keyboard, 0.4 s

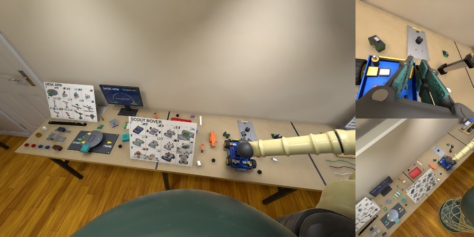R 450 795 516, 43 65 62, 90 -24 -38, 19. Base. Camera 1666, 0 74 68, 100 0 0

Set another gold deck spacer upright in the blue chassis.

> a1 f1
